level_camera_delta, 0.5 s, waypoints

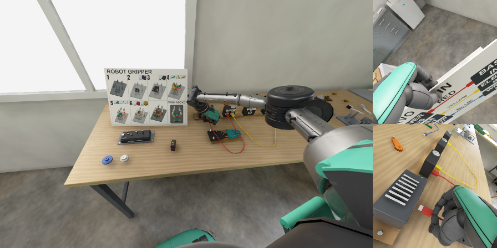R 143 505 545, -2 99 14, 100 1 10, 0, tips 17 38 107, 19 52 108, 7 44 66, -10 42 59, -21 40 54. L -604 152 -254, 15 99 -1, 98 -15 -8, 0, tips 15 -39 124, 22 -52 126, 5 -52 124, -13 -51 122, -28 -53 109. Base. Camera 533, 2 69 72, 100 -3 0

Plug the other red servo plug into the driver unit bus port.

R498500512502495500500t501504498i501495497m500500499r500500499l500500499 L500499500499501500500t501480492i498513494m500502499r500501499l500500500 B500500500
